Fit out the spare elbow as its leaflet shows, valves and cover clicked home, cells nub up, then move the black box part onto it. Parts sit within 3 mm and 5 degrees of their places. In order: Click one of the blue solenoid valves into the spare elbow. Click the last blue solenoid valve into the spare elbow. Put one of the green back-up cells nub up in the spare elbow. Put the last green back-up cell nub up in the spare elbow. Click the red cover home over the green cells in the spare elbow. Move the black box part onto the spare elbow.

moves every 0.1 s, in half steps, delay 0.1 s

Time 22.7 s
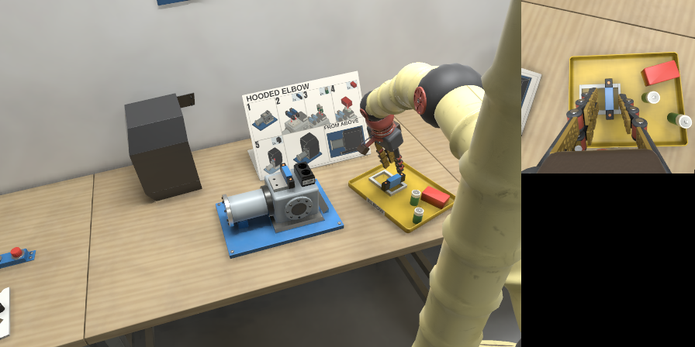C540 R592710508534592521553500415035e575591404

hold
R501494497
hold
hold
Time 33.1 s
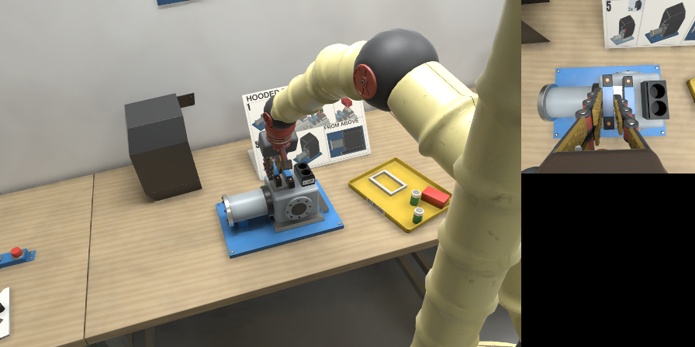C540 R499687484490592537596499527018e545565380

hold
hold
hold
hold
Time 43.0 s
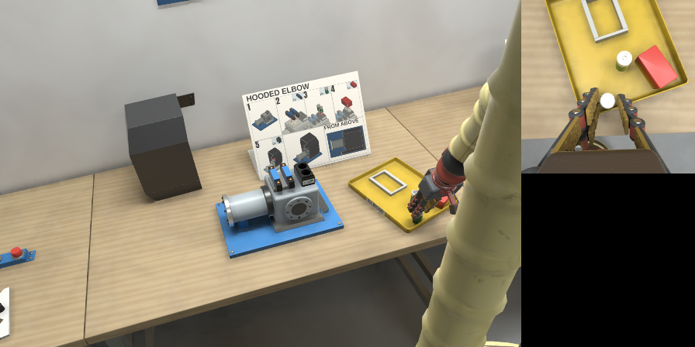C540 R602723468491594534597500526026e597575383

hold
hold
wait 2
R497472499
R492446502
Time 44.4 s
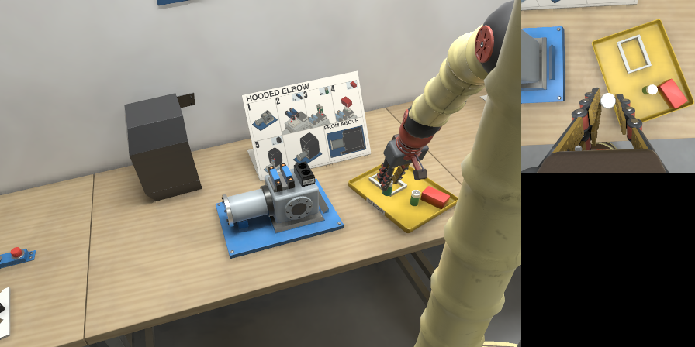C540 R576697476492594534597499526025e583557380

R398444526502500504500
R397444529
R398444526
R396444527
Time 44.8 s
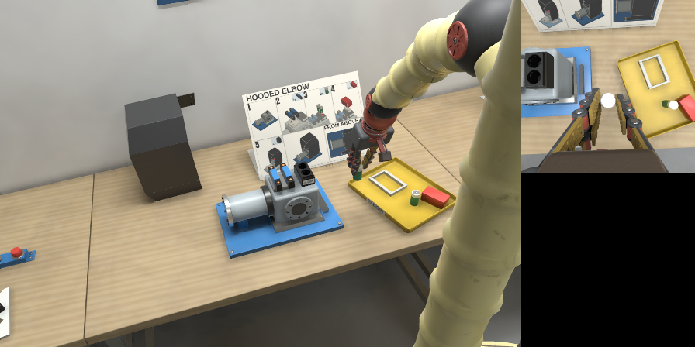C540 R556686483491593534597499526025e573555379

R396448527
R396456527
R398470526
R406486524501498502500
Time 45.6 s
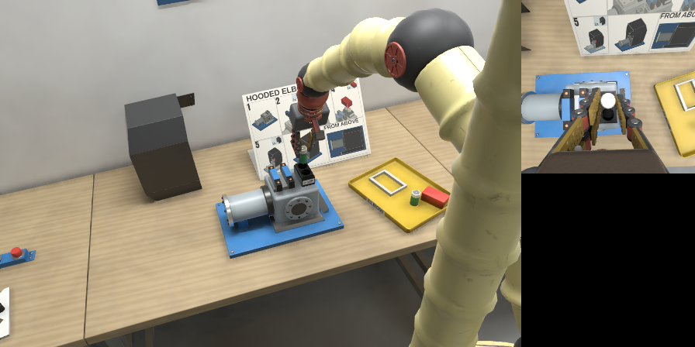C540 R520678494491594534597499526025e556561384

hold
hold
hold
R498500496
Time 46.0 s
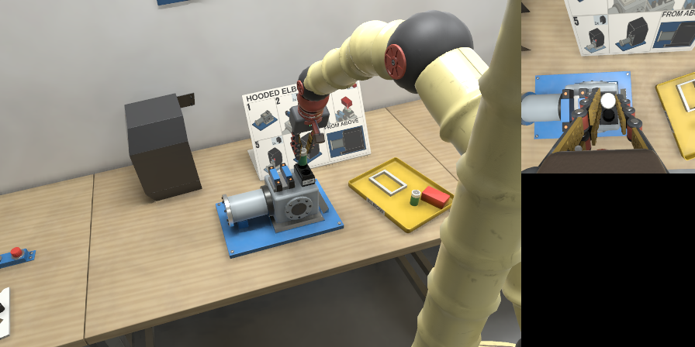C540 R520679494491593535597500526025e556561384

R499502494499498498500
R500504491498498496500
R503504494
R503506496
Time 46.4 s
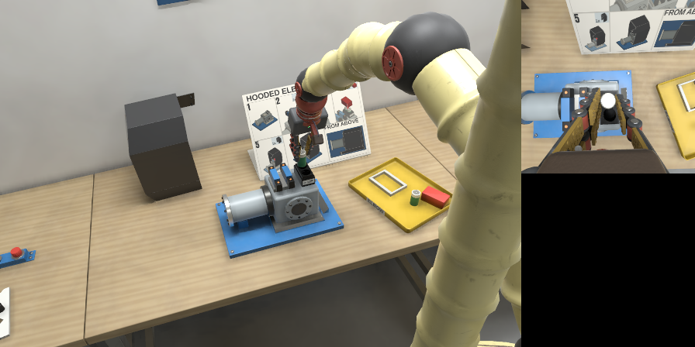C540 R520680493492594534596499527025e555562384

R503508496
R503508496
R503510496
R503508496
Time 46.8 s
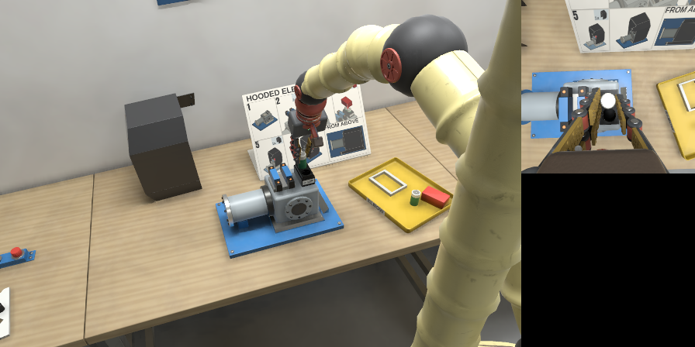C540 R520682493492594534596498527025e555563385

R503506496
R503506496
R503506496
R503508496
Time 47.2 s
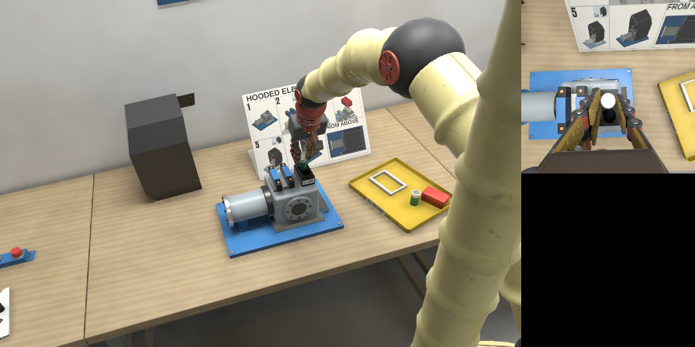C540 R520685493492594534596498527025e554564386

R501506497
R501508497
R503506496
R503506496
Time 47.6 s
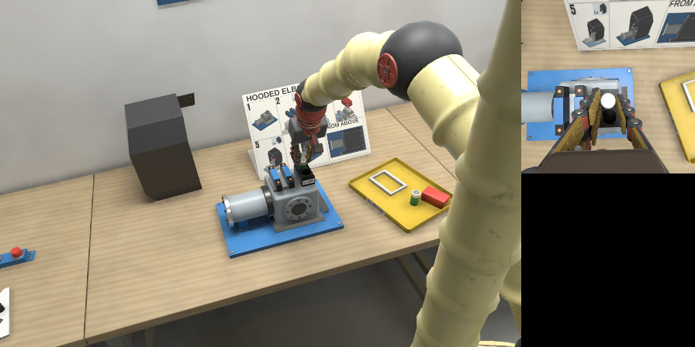C540 R520687493492594533596498527025e554566386

R503506496
R503506496
hold
hold
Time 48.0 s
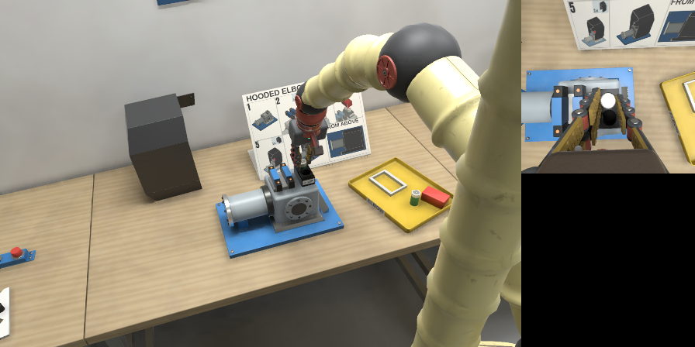C540 R520688493492594534596499527025e554566387

R503502496498500501514
R503500496500500500511
hold
hold
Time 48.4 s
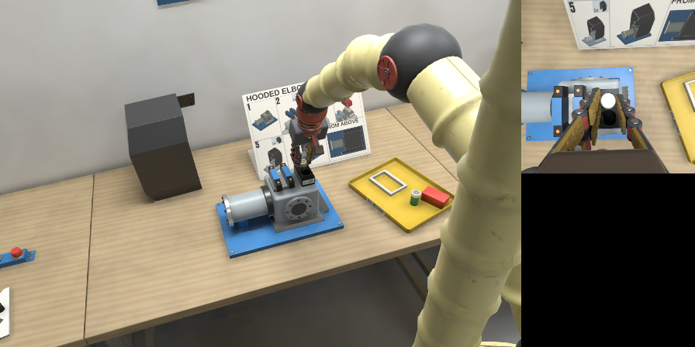C540 R520688493491594533596499527025e554567387

hold
hold
hold
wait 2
R503476496
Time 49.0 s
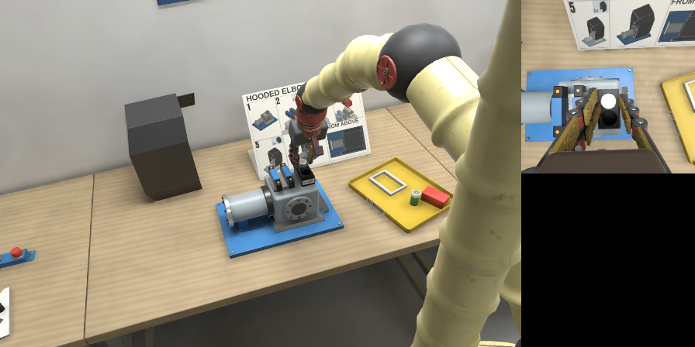C540 R520689493492594534596499527035e554566387

R509452495500500500510
R530436497
R559444495
R590470494
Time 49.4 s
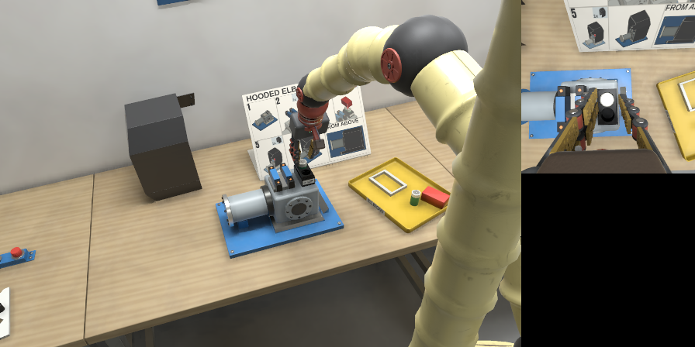C540 R522682493492594534596499527036e556562384

R610496497
R616518495501500502500
R613528495
R612534491
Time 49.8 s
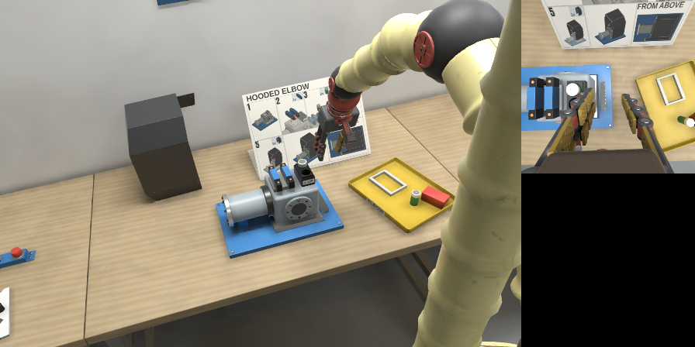C540 R539679492491594534596499527046e566558383

R612536491502500499500
R612540491
R611538494503502501500
R613540493
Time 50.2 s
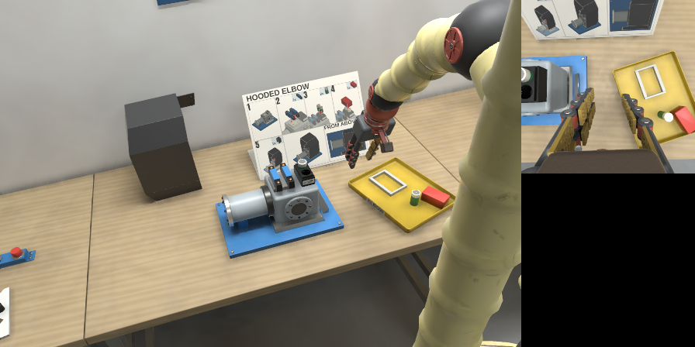C540 R561687490490593534596500527046e577559384

R613542493
R610544492502500499500
R607546491
R601548492
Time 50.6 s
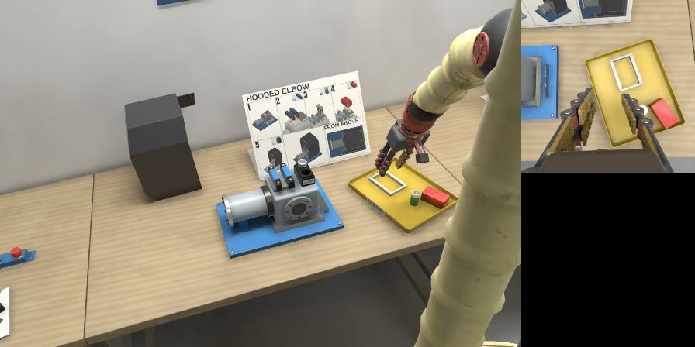C540 R583696489490593535596501527046e588564387

R590552494502500499500
R565548494
R537540493
R514520497
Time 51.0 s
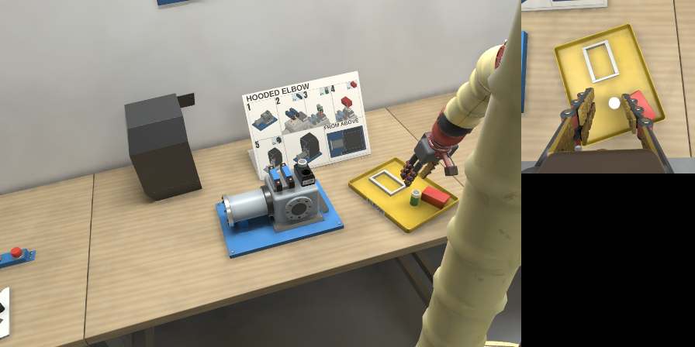C540 R603708488489593536596501527046e598571389

hold
hold
hold
hold
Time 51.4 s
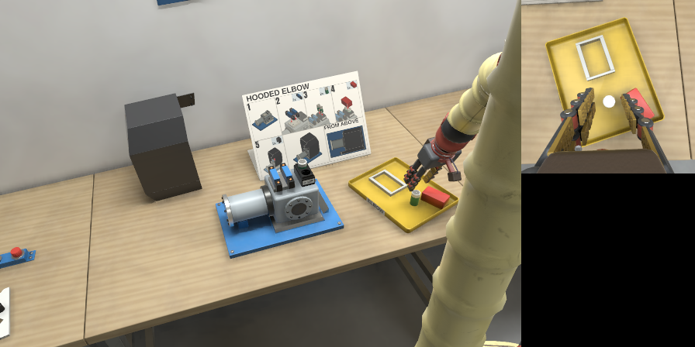C540 R605711488490593536596500527046e599573390

R504514495
R505530497
R504542495
R504536498
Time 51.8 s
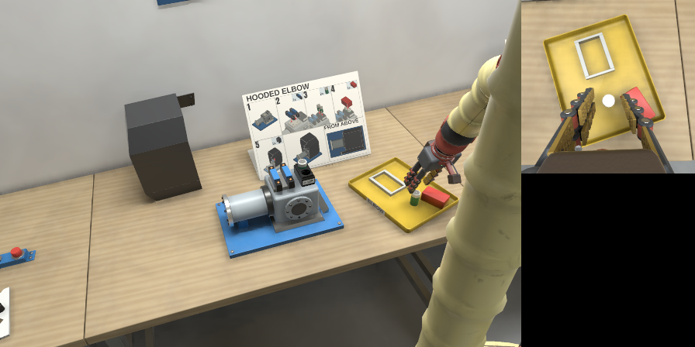C540 R605714487490593536596500527046e599576391

R502534495
R503524496
R501512497
hold
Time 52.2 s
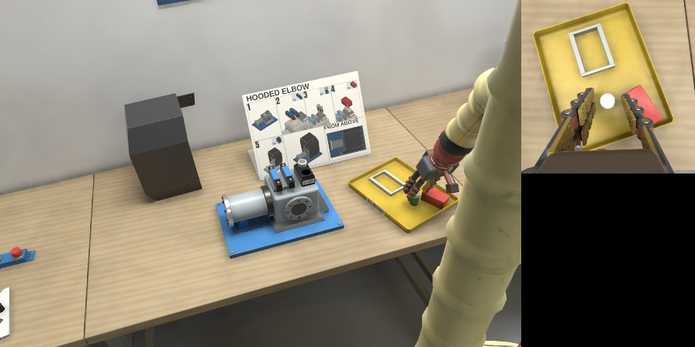C540 R605721488490593536596500527046e600581393

hold
R501496497500500500470
hold
hold
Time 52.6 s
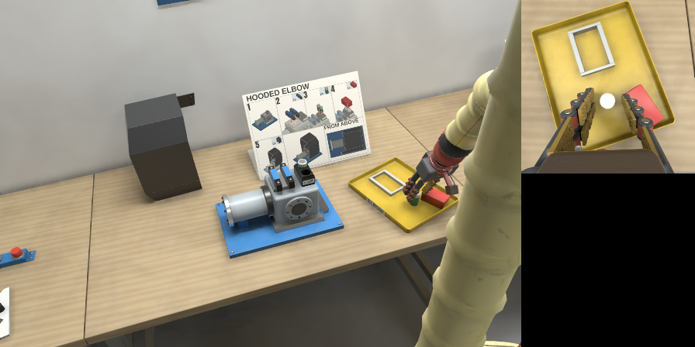C540 R605723488490593536596500527046e600581393

hold
hold
hold
hold
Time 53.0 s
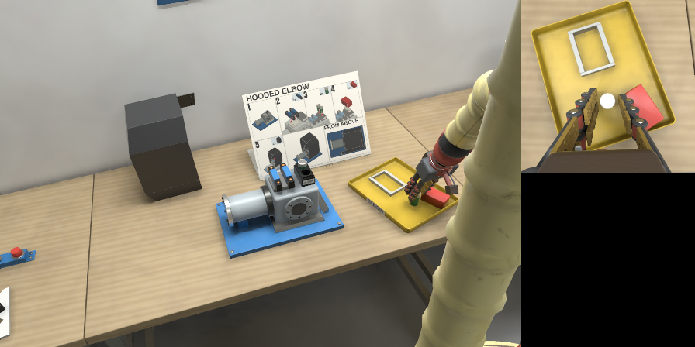C540 R605723488490593536596500527031e599581393

hold
hold
hold
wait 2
R499474498
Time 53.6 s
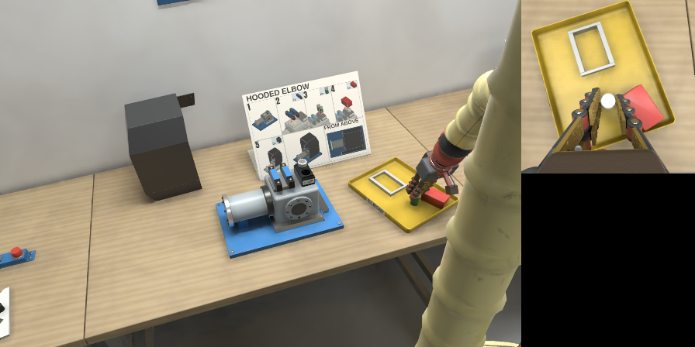C540 R605723488490593536596500527025e600581393

R495450498
R474424498
R451416495
R428416494500500500500
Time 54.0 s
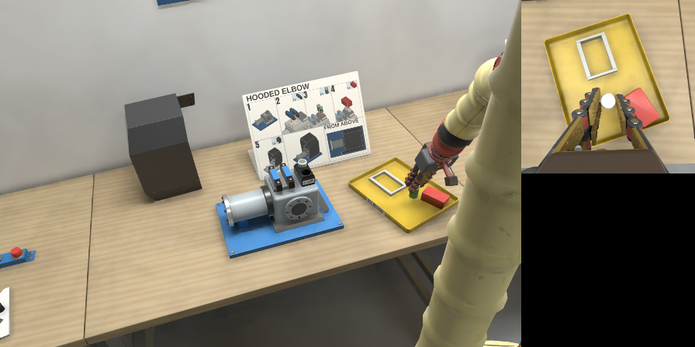C540 R602713487490593536596500527025e598575391

R417424495
R410432495
R409436496
R406438495499500503500
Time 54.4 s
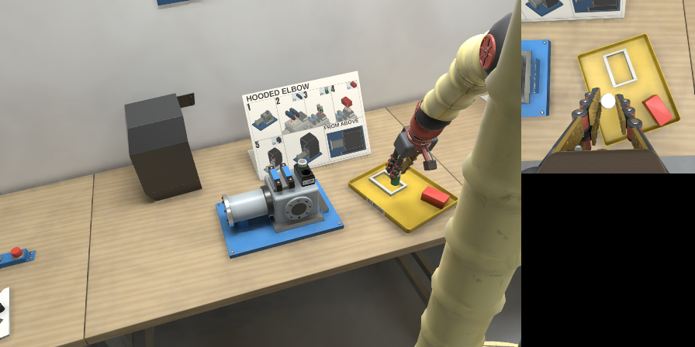C540 R585698487491593537596499527025e589564386

R406438495
R405440493
R405440493
R405442493
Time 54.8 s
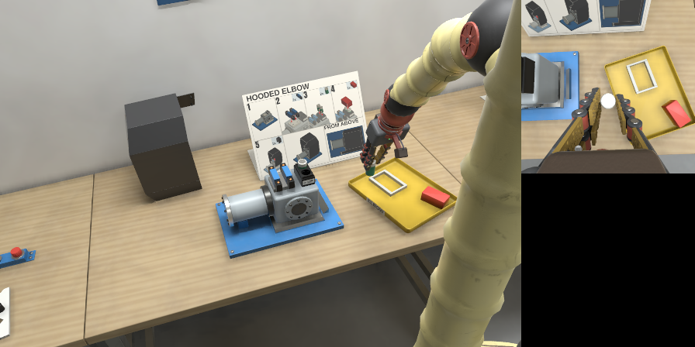C540 R569688487490593537596500527025e579557381

R403442494
R403444494
R400448493
R398458492
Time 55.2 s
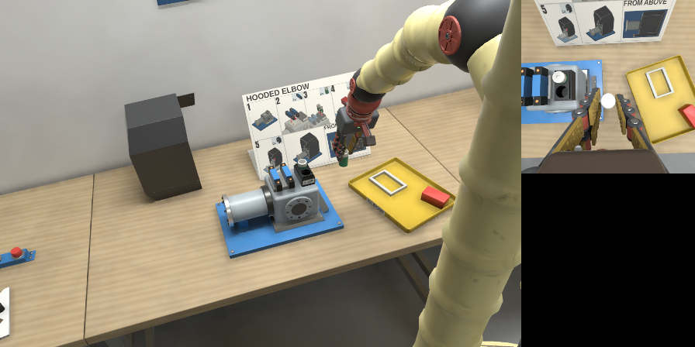C540 R546676486491593536596499526025e570552377

R398468492
R409494493
R426516495
R456534495
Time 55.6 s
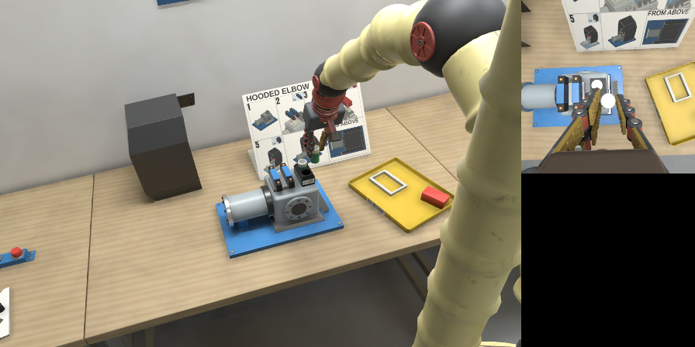C540 R526672486491593536596499526025e561552376

R482536496
R498520496
R503504496
hold
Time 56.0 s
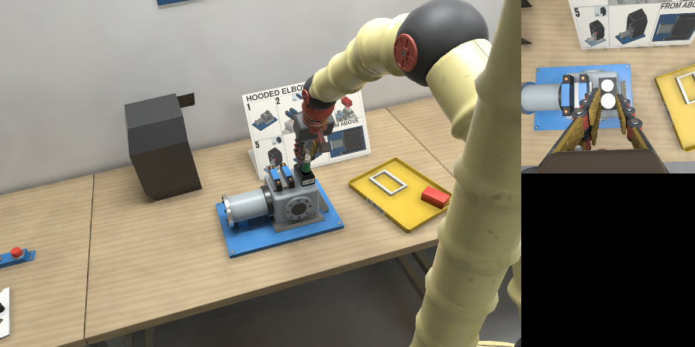C540 R522679486490593537596500526025e557556378

hold
hold
R499500498
R499504498499500498500
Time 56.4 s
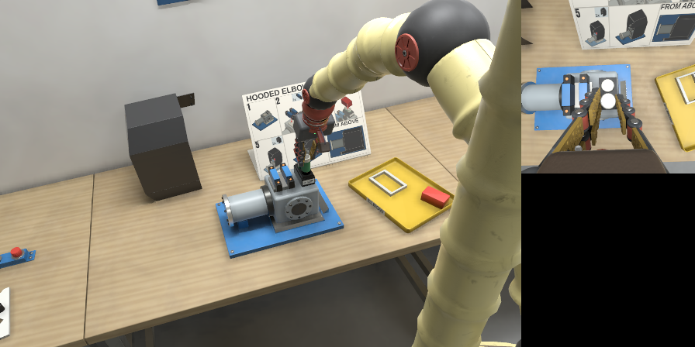C540 R522679485490593537596500527025e557556378

R501506497
R501506497
R503506496
R503508496
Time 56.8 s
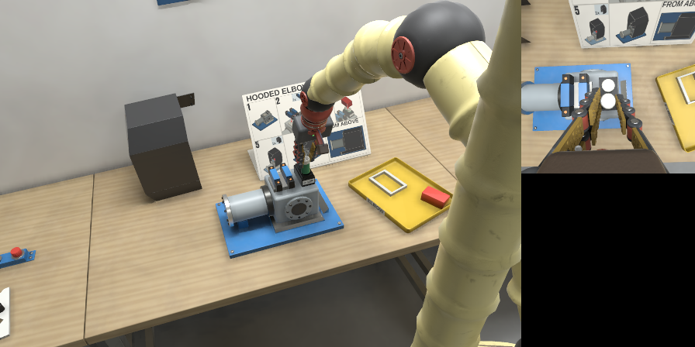C540 R522680486491593536596499527025e557557379

R503508496
R503508496
R503508496
R503508496
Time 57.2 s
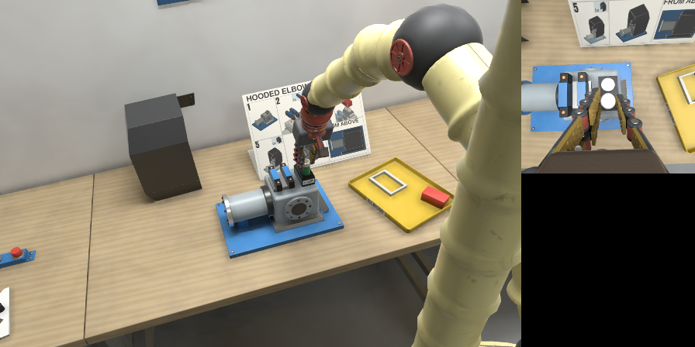C540 R522683486491593536596499527025e556558380

R503508496
R503508496
R501506497
R501506497
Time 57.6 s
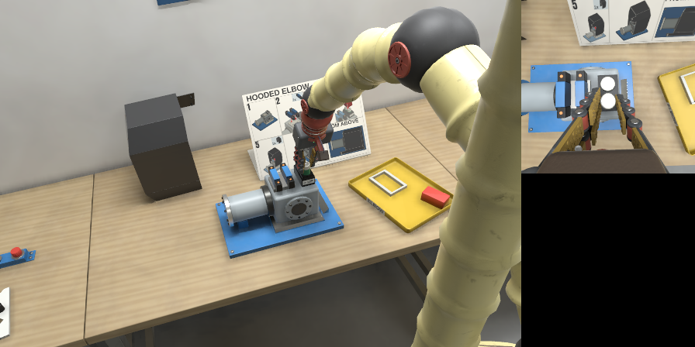C540 R522685485491593536596499527025e556559381

R503506496
R503508496
R503508496
R503508496
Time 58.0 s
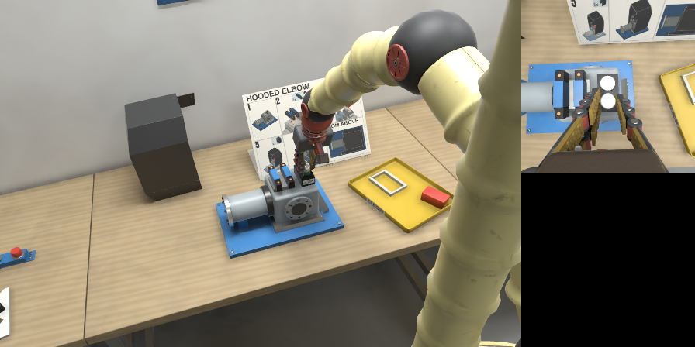C540 R522688485491593536596499527025e556560381

R503506496
hold
hold
R501502497497500499515
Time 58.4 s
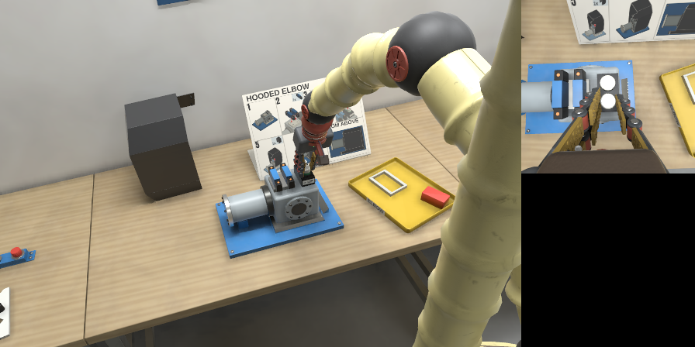C540 R522688485491593536596499527025e556561382

R503500496499500498511
R503500496500500500500
hold
hold
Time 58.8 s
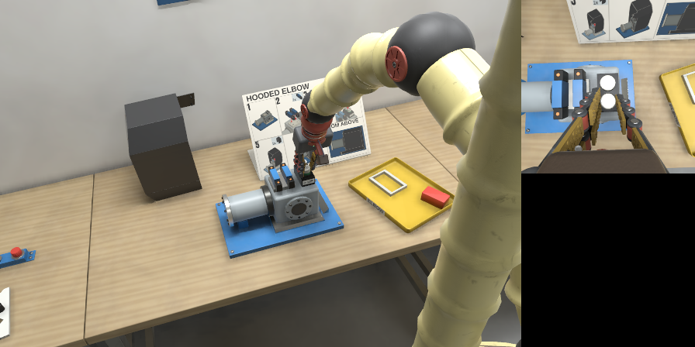C540 R522688486491593536596499527025e555561382

hold
hold
hold
hold
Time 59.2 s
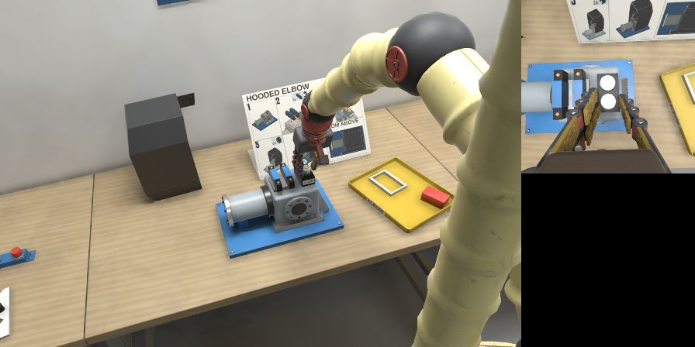C540 R522689486491593536596499527035e556561382

R503474496
R510450497500500500520
R535434501500498500500
R566446500500494500500
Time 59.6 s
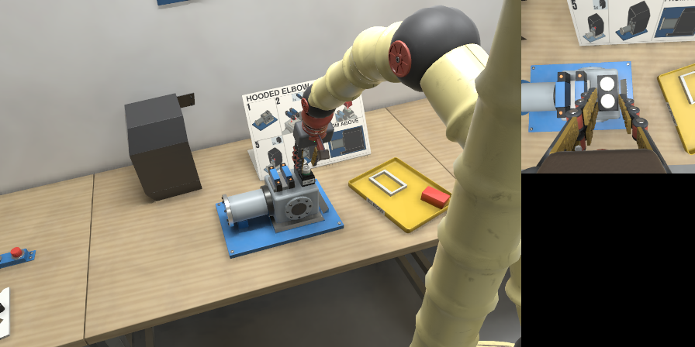C540 R523683485491593536596499527036e556559380

R596472504500490500500
R613498506500486500500
R620520507498482501500
R618530506500480500500
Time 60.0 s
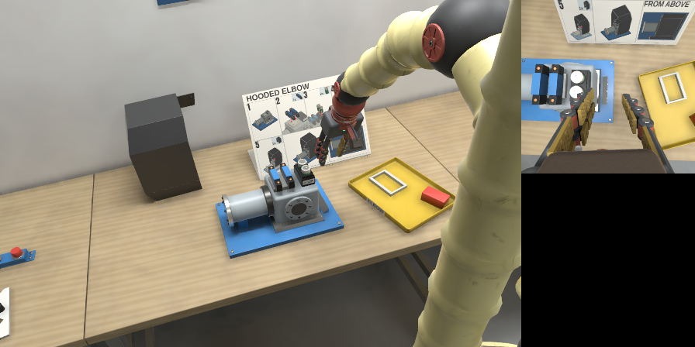C540 R542679486488593535594499534051e566554379

R617536504500480500500
R616538503502482499500
R616538503502482499500
R615540501502480499500
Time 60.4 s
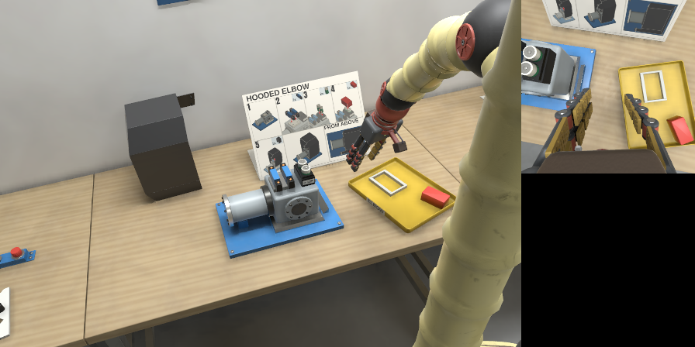C540 R565688487483593532588500547056e579557382

R615542501500480500500
R614542504500482500500
R614542504502482499500
R614542504502482499500
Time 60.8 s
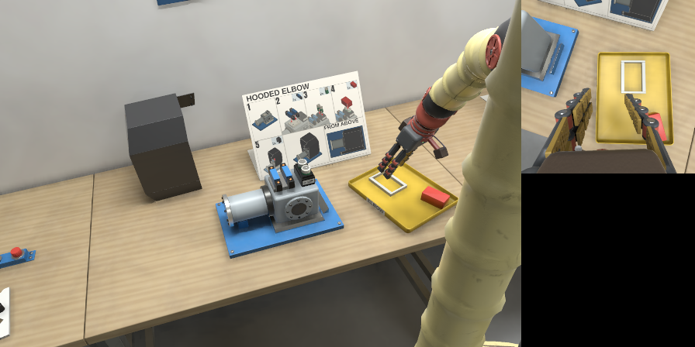C540 R585695488478593530582501557056e592565387

R613542502503482501500
R610544501503482501500
R604550502503484501500
R594554501502488499500
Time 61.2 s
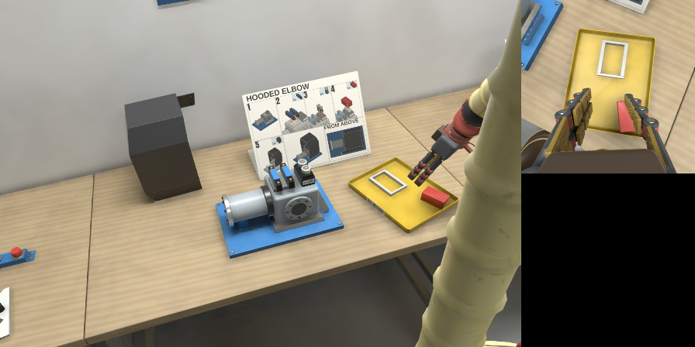C540 R610706488473592527572501569056e605575391

R566552500502494499500
R536540499
R512520498
hold
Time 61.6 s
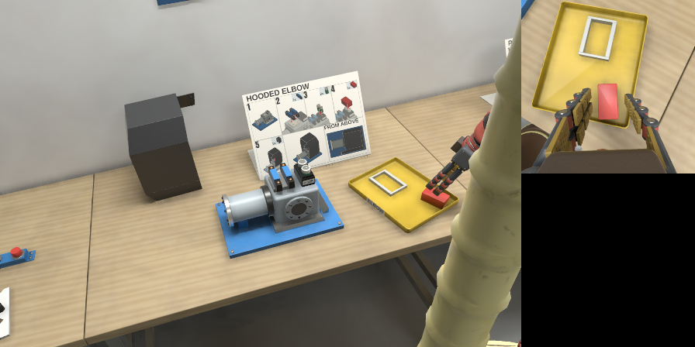C540 R622716489472592526569501572056e614585394

hold
hold
hold
hold
hold
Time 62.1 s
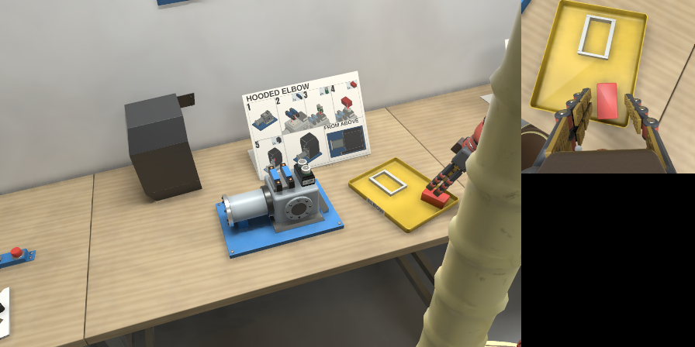C540 R622716489472592527570500572056e615586394

R496496497
hold
hold
R499496498
hold
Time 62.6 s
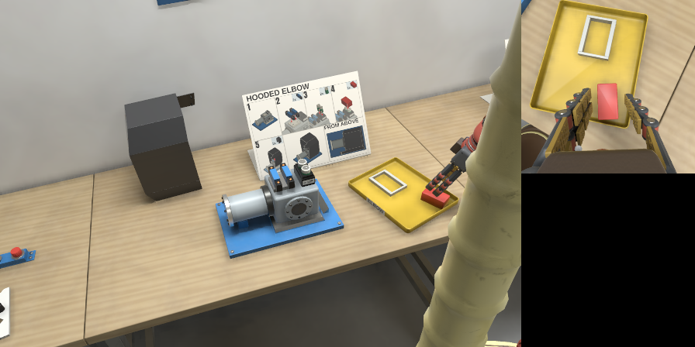C540 R622716489472592527570500572056e614586394

hold
R499512498
R500530496
R499542494
R500538496
